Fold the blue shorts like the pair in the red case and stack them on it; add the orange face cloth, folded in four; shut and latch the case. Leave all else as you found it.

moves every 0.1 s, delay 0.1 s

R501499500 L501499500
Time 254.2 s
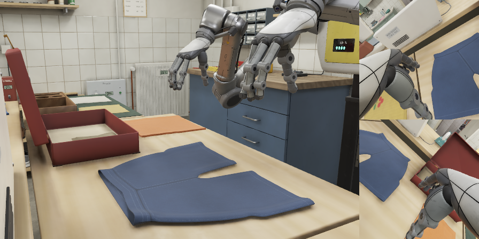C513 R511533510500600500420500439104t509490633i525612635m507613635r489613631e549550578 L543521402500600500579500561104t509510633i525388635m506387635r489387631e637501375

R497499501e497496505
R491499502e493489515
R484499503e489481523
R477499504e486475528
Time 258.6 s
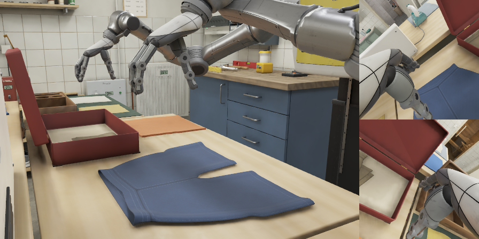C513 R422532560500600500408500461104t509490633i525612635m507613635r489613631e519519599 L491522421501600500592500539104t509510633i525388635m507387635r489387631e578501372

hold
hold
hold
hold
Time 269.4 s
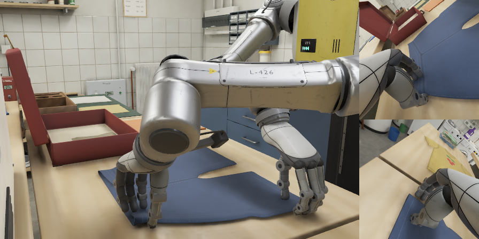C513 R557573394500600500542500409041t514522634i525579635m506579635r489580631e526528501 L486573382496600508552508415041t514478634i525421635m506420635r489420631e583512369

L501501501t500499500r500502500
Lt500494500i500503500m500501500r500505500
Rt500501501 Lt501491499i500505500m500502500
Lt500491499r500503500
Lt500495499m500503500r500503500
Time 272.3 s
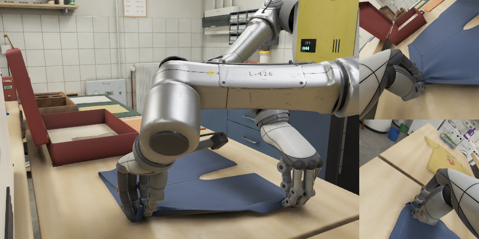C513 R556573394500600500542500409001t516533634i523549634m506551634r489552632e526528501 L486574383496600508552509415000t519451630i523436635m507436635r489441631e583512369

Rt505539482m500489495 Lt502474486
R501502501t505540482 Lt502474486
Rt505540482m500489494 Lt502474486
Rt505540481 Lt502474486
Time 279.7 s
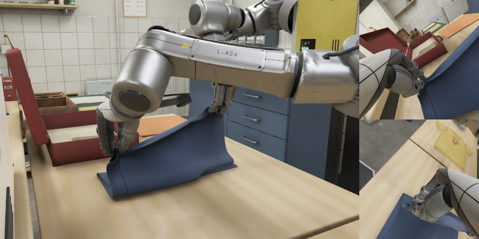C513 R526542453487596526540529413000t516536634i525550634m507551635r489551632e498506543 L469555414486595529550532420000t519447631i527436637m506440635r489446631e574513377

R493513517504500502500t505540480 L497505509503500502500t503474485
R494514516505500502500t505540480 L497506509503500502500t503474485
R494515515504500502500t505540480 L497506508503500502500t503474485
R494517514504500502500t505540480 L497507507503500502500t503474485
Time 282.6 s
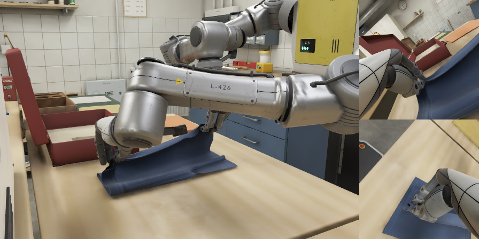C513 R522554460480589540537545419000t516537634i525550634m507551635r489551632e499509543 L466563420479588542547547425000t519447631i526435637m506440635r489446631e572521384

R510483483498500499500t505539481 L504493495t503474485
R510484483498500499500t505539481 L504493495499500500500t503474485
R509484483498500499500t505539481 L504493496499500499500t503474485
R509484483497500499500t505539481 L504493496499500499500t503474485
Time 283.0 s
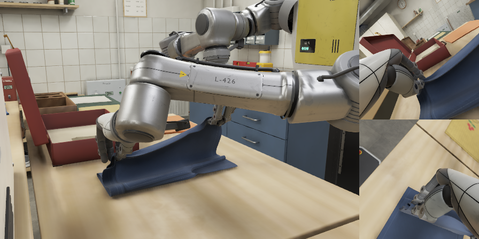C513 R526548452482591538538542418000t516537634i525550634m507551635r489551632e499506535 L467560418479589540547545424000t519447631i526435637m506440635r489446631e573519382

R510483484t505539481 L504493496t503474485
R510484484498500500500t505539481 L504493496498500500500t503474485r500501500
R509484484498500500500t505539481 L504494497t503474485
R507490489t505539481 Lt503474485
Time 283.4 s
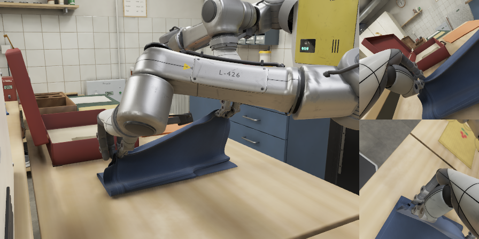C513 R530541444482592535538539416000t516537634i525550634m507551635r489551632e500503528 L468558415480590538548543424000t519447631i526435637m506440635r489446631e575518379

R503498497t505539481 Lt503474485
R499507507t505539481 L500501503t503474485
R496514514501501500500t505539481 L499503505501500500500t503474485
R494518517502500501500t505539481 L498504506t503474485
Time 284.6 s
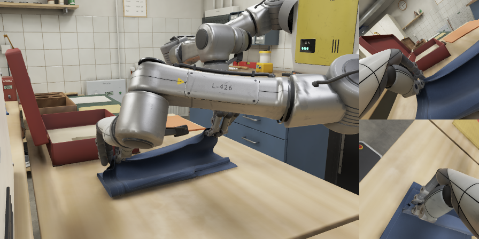C513 R524558457480589541536546419000t516537634i525550634m507551635r489551632e500510539 L466563420478588542547547425000t519447631i526435637m506440635r489447631e572521384

R493516518502500501500t505539481 L499505505501500501500t503474485
R494515516502500501500t505539481 L499505505502500501500t503474485
R495513514502500501500t505539481 L499504505t503474485
R496509511t505539481 L499503504t503474485
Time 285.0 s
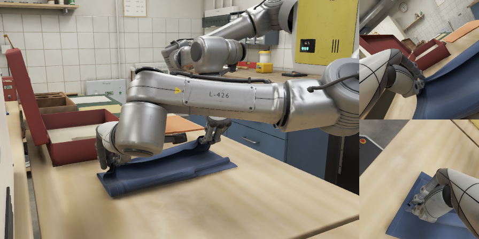C513 R521565464479587544536549420000t516537634i525550634m507551635r489551632e500513545 L465566422478587544546550426000t519447631i526435637m506440635r489447631e571522386

R497507508501500501500t505539481 L500501503t503474485
R499504505t505539481 Lt503474485
Rt505539481 Lt503474485
Rt505539481 L501499500t503474485
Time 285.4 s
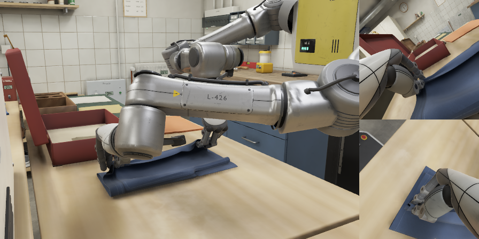C513 R519568467478586545535550421000t516537634i525550634m507551635r489551632e501514548 L465567423478587544546550426000t519447631i526435637m506440635r489447631e571523387

Rt505539481 Lt503474485
Rt505539481 Lt503474485
Rt505538482i494481490m498489494 Lt502475486i495527488r500499500
Rt503526489i497492495m499499497r500507500 Lt500488493i497517492m500504497r499493501
Rt500504497i500512501m500516501r500517501 Lt497511501i498500497m500492499r499485501
Rt498489500i501521501m500521500r500520500 Lt495526504i499490499m500486500r500482501
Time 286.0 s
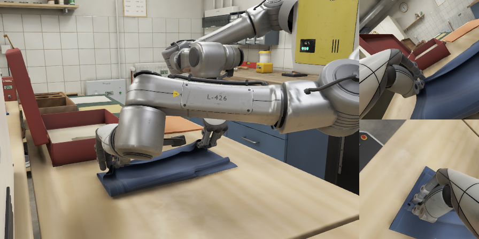C513 R519568467478586545535550421000t517538634i525553635m507554635r489555632e501514548 L465567423477587544546549426000t519447630i526435637m506440635r489442632e571523387

Rt497484501i500522500 Lt495530504i499489499m500484500r500488499
Ri500516500m500512500r500510499 L501499501501500500500m500490501r500491499
Rt499495501i499506500m500505500 Lt499507501m500497501
Ri500501500 Lt500500501
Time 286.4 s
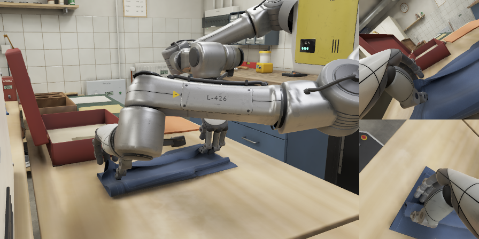C513 R519568467478586545535550421033t515526634i525575635m507573635r489573632e501514548 L464567423477587545546550427035t514475634i525424635m506424635r488427631e570523388

Rt500501500i500499500 Lt500498500i500501500m500501500
Li500501500
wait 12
R501499500
hold
hold
hold
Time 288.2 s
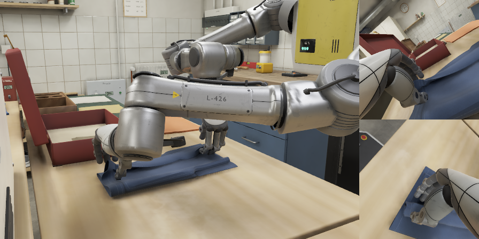C513 R519567467478586545535550421034t514526634i525576635m507576635r489577631e501514548 L464567423477586545546550427034t514475634i525424635m506424635r488424631e570523388

R500499503 L501498503
R498499505 L500498505
R496499508 L499498507
R495499510 L498498509
R494498512 L498498510499499500500
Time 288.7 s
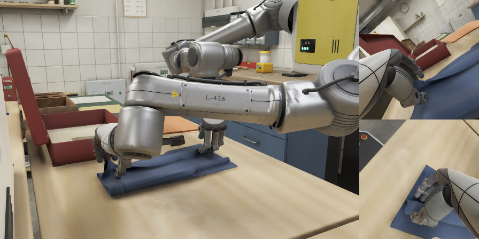C513 R518567469478586545535550421034t514526634i525576635m507576635r489577631e501513550 L464567425478586545546550427034t514475634i525424635m506424635r488424631e570523388

R493498512 L497497511
R493498512500499500500 L498497511
R493498512 L497498511
R492498513 L497498511
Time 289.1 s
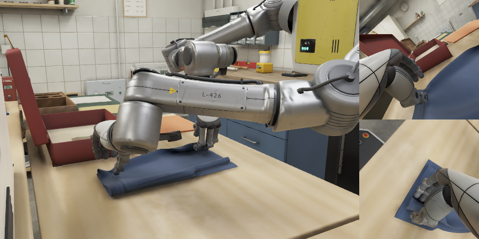C513 R515567473478587545535550421034t514526634i525576635m507576635r489577631e500512556 L462567428477587544547549427034t514475634i525424635m506424635r488424631e569523390

R492499513 L498497511e494496505
R493499512 L499497511
R493498511 L498497510
R493498511 L498497510
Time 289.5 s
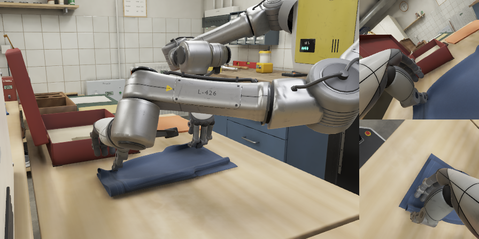C513 R511567479477587545536550421034t514526634i525576635m507576635r489577631e500511561 L461566433477587544547549427034t514475634i525424635m506424635r488424631e568523391

R492498512 L498498511
R493498512 L498498511
R493498512 L498497511
R494498510 L498497509
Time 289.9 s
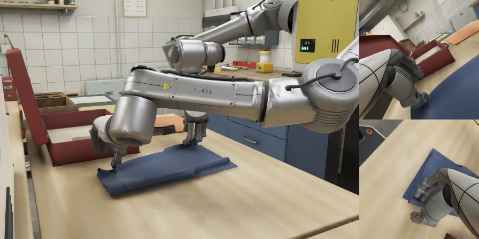C513 R508566484477587545536550421034t514526634i525576635m507576635r489577631e500509567 L459566438477587544547549427034t514475634i525424635m506424635r488424631e566523393

R494498509 L499498508
R496498506 L500499506
R498499504 L501499505
R500499503
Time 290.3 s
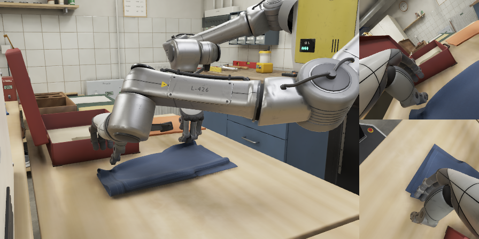C513 R505566488477587545536550421034t514526634i525576635m507576635r489577631e500507571 L458565441477587544547549427034t514475634i525424635m506424635r488424631e565523395

hold
R501499500
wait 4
L502498499
hold
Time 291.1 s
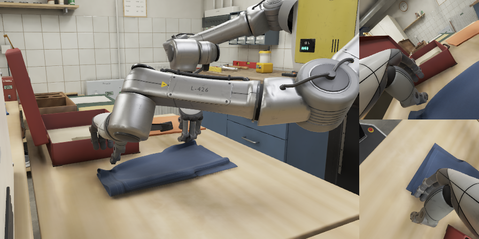C513 R505566488477587545536550421034t514526634i525576635m507576635r489577631e500507571 L458565442477587544547549427034t514475634i525424635m506424635r488424631e565523395

hold
hold
R500496501498502500500t499496500i500504500m500504500r500504500 L503495499500498499500t499504500i500496500m500496500r500496500
R499492501496504500500t499493500i500507500m500507500r500507500 L506491497499496498500t499507500i500492500m500493500r500492500
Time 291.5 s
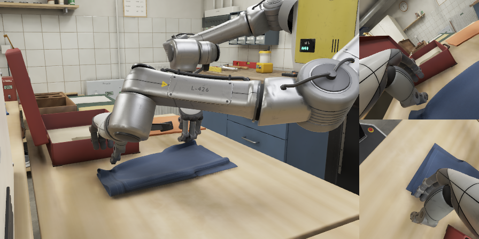C513 R505566488477587545536550421034t514526634i525576635m507576635r489577631e500507571 L458565441477587544547549427034t514475634i525424635m506424635r488424631e565523395

R498488502494506500500t498490500i500510500m500510500r500510500 L509487494498495496500t498510500i500490500m500490500r500490500
R497485503493507500500t498489500i500510500m500511500r500510500 L511483493498494495500t498510500i500490500m500489500r500490500
R496483503492508500500t498489500i500511500m500511500r500511500 L511481493497493495500t498511500i500490500m500489500r500489500e510488478
R495482503492509500500t498489500i500511500m500511500r500511500 L512481493497492494500t498511500i500489500m500489500r500489500e510486478
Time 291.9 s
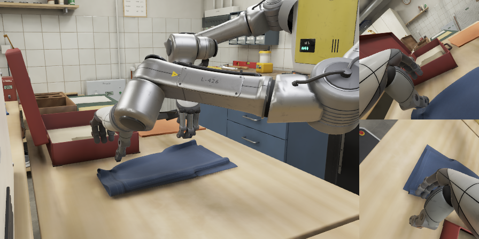C513 R503561489481590539530543415055t513515634i525586635m507587635r489587631e501506577 L461560439479589541555545429055t513485634i525414635m506413636r488413631e570522388

R495482503492509499500t499492500i500509500m500508500r500509500e506500516 L513483493497491494500t499509500i500491500m500492500r500491500
R495483503492509500500m500505500r500505500e506500516 L514486494498491494500
R496485502491509500500 L515490495498491495500
R496487500491509500500 L516493496499490496500
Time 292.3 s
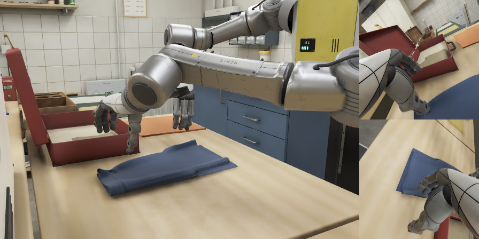C513 R501554489486595530518532407078t511504634i525598636m507598635r489599631e504505584 L466554436483592534567536436078t511496634i525402635m506402636r488401631e575517378

R496490497493510499500 L516496497499490497500
R496493495494510499500 L517498498499490497500
R496496493495511499500 L517499498500490497500
R496499491495511498500 L516499498500490497500
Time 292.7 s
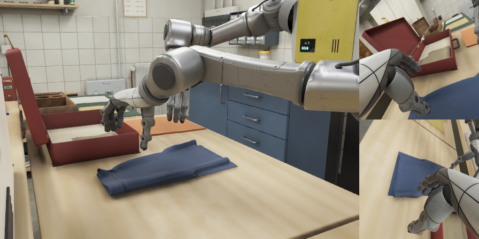C513 R499550488490597521506522403079t511504634i525599635m507599635r489599631e506506589 L472552434483594530577532445079t511497634i525402635m506402636r488401631e582517373

R496500490494511498500 L516500499499490497500
R496500491494511499500 L517499499499490497500
R496500491495511499500 L517499499499490497500
R496500490494511499500 L517499498499490497500
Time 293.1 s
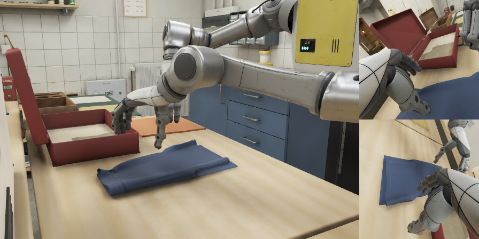C513 R497550484497599513488513402079t511504634i525599635m507599635r489599631e507510589 L480552433483595526587527459079t511497634i525402635m506402636r488401631e589522371

R496500490494511499500 L516499498499490497500
R496500491494511499500 L516499498499490496500
R496500491495511499500 L516500499499490496500
R497500491495511499500 L516499499499490497500
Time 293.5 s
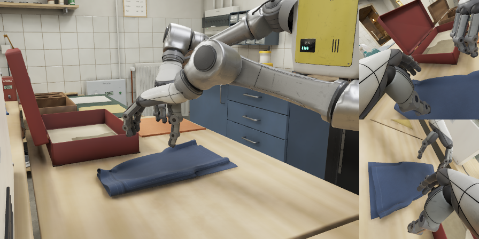C513 R495550479501600505471505404079t511504634i525599635m507599635r489599631e509516587 L486552432484596522594522473079t511497634i525402635m506402636r488401631e594527371

R497500490494511499500 L516500499499490497500
R496500490494511499500 L516499498499490496500
R496500491495511498500 L516499498499490496500
R496500491495511499500 L516499499499490497500
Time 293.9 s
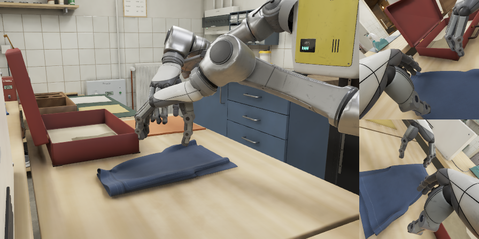C513 R493550474504600496456498410079t511504634i525599635m507599635r489599631e512522585 L493552431485597519598517488079t511497634i525402635m506402636r488401631e598531372

R497500491494511499500 L516501500499490497500
R497501490494512499500 L515502500499490496500
R498504490495512499500 L512505502499490496500
R498508490496511499500 L510508504499490497500
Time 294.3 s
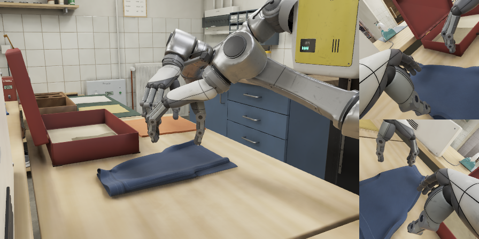C513 R491550470505599487441493420079t511504634i525599635m507599635r489599631e514528581 L500552431487598516599512503079t511497634i525402635m506402636r488401631e600534374

R499513488497511499500 L508512505500489497500
R500517487499512498500 L506515507501489498500
R501519488500511498500 L505516507500491499500
R502518489501509499500 L504515507500492499500
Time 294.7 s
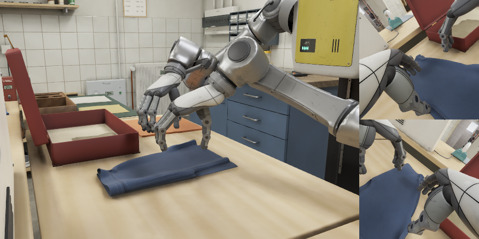C513 R490556465505598482428492432079t511504634i525599635m507599635r489599631e518537575 L503557432489598515598508519079t511497634i525402635m506402636r488401631e600540379

R502514492501507500500 L503511506500494499500
R501510495500505500500 L502508504500496499500
R502505497500503500500 L501503503
hold
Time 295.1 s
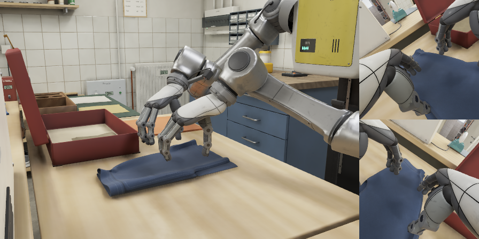C513 R491563461505598483420493440079t511504634i525599635m507599635r489599631e522542569 L504563435489598514596507528079t511497634i525402635m506402636r488401631e601545384

L501499500500500500500
hold
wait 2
L500499500
hold
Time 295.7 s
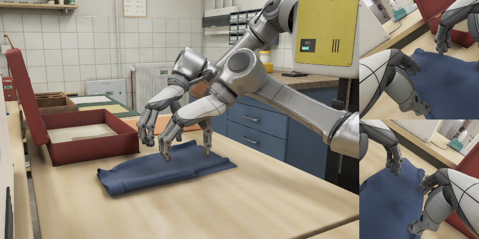C513 R491563460505598483420493441079t511504634i525599635m507599635r489599631e522542568 L504563435489598514596507529079t511497634i525402635m506402636r488401631e601545384

hold
hold
R501503501 L500502501
R501509501500500499500 L500507502500500499500
R501513500 L500509502501500499500
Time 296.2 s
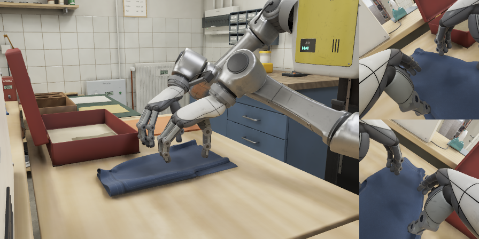C513 R491564461505598483420494441079t511504634i525599635m507599635r489599631e522543568 L504564435489598514596506529079t511497634i525402635m506402636r488401631e601545384

R500514500501500499500 L499507502501500499500
R500514500501500499500 L499506502501500499500
R501514500501500499500 L500507502501500498500
R501512501500500499500 L500505502
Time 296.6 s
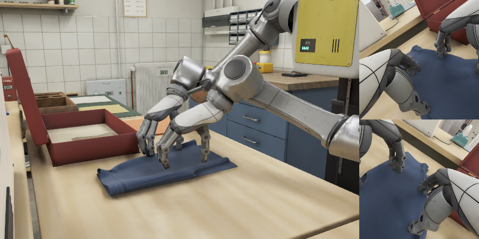C513 R491571460507598484420496441079t511504634i525599635m507599635r489599631e524544568 L503568436491598515596504529079t511497634i525402635m506402636r488401631e601546385

R501507501 L501500502
R501504501 L501499501
Rt500499500 L500501500
R501502501500500500500 L500502500
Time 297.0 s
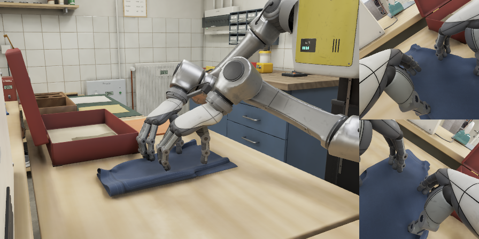C513 R491573460508598484420497441079t511504634i525599635m507599635r489599631e525545568 L503569436492598516596503529079t511497634i525402635m506402636r488401631e601546386

R501502501 L501503500
Rm499500500 L501503501
L501503501
hold
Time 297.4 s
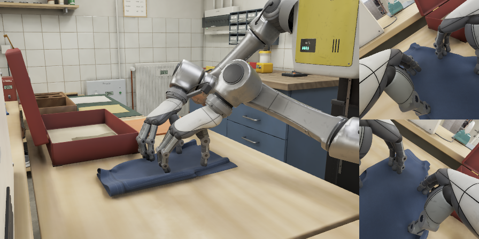C513 R491573460508598485420497441079t511504634i525599635m506599635r489599631e525545568 L503570436492598516596503529079t511497634i525402635m506402636r488401631e601547386

R501501501t500499499 L500501500
R501502501 L500501500
L501501500
Rt500499500 L501501501
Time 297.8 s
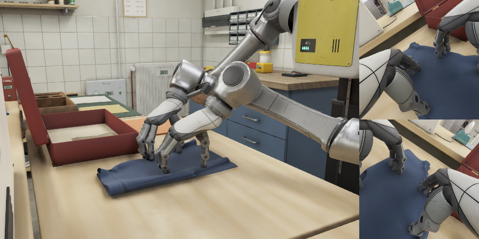C513 R491573460508598484420497440079t511503633i525599635m506599635r489599631e525545568 L503571436492598516596503529079t511497634i525402635m506402636r488401631e601547387

Rm500500501
L501501500
L501501500
Rt500499501 L501501500
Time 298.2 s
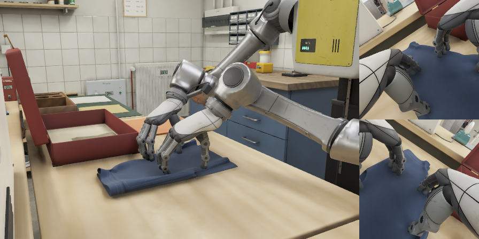C513 R491573460508598484420497441079t511503633i525599635m506599635r489599631e525545568 L503572436492598516596503529079t511497634i525402635m506402636r488401631e602547387

L500501501
R501503501
R501503501 L501500500
L501500500m500499500
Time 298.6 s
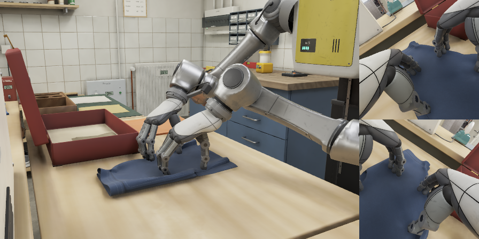C513 R491573460508598484420497441079t511504634i525599635m506599636r489599631e525545568 L503572436492598516596503529079t511497634i525402635m506402636r488401631e602548387

Rt500501500i500498500m500499500r500497500
Rt500506500i500496500m500498499r500494500 Lt500500499
Rt500510500i500494500m500497499 L500501500
Rt500509500m500497500r500496500 L500502500
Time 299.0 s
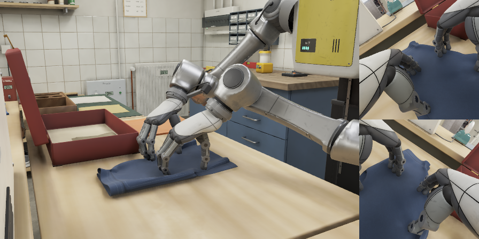C513 R491573461508598485420497441076t511505634i525596635m506598635r489595631e525545568 L503572436492598516596503529079t511497634i525402635m506401635r488401631e602548387

Rt500506500m500497500r500497500 L501502500
Rt500504500i500499500m500496500r500496500 L501502500
Rt500503500
Lt500499501
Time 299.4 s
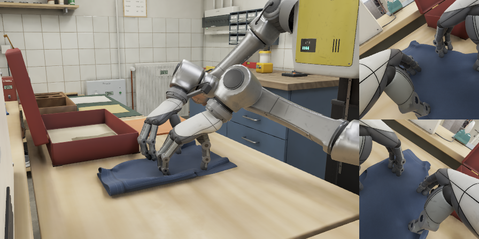C513 R491573461508598485420497440071t511507634i525592635m506595635r489591631e525545568 L503573436492598516596503529079t511497633i525402635m506401635r488400631e602548387

Rt500502500r500498500 L500503500
hold
L501502500
Rt500502500
hold
hold
Lt500499500
hold
Rt500502500
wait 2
Rt501511500i500495500m500496500 Lt501497500i500504500m500503500r500503500
Rt502525498i499488499m500492500 Lt501495500i500506500m500505500r500505500
Rt503539494i499480498m500487499r500499500 Li500506500
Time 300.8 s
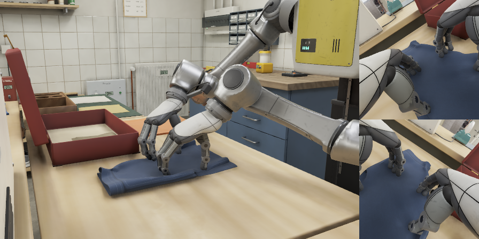C513 R491573461508598485420497440069t511507634i525591635m506594635r489588631e525545568 L503573436492598516596503529078t511497634i525402635m506402635r488401631e602548387

Rt504540490i499478496m500484498r500495500 Lt501495500i500506500m500505500r500505500
Rt502530490i499480496m499482498r500492500 Lt501495500i500505500m500505500r500505500
Rt500518493i499484496m499484498r500490500 Lt501494500i500505500m500505500r500505500
R501502501t499512495i499486496m500487498r500490500 Lt501494500i500505500m500505500r500505500
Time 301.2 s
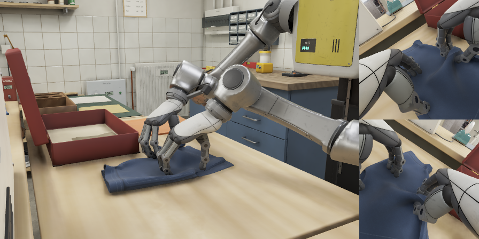C513 R491573460508598484420497440009t519548627i524568633m507577633r489584631e525545568 L503573436492598516596503529069t511494634i525411635m507407635r488407631e602548387

Rt500514494i499485495m500489498r500489500 Lt501494500i500505500m500505500r500505500
R501502501t500516493i499484495m500489498r500490500 Lt501494500i500505500m500505500r500505500
R501503501t500516493i499483495r500493500 Lt501494500i500505500m500505500r500505500
Rt501518492i498482494m499489497r500495500 Lt501494500i500505500m499505500r500505500
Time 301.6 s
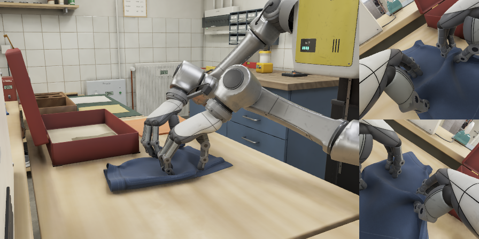C513 R491573460507598484420496440004t519548628i524567633m507570633r489570632e525546569 L503573436492598516596503529059t512490633i525417635m507412635r489412631e602548387

Rt501519491i498481493m499489497r500496499 Lt501494500i500505500m499505500r500505500
Rt501520491r500496499 Li500505500m500505500r500505500
Rt501520491i497480493m500488497r500496499 Lt501495500i500505500m500505500r500505500
Rt501521490r500496500 Lt501495500i500505500m500505500r500506500
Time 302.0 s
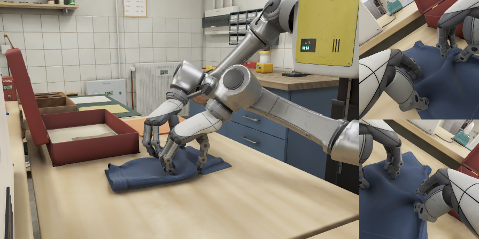C513 R491573460507598484420496440003t519548629i526566634m506568634r489566632e525546568 L503573436492598516596503529049t513485633i525423635m507417635r489417632e602548387

R501503501t501521489i497479492m500488496r500496500 Li500505500m500505500r500506500
Rt502522489m499487496 Lt501495500i500505500m500505500r500506500
Rt502523489r500497499 Li500505500m500505500r500506500
Rt502523489i496479492 Lt501495500i500505500m499504500r500506499
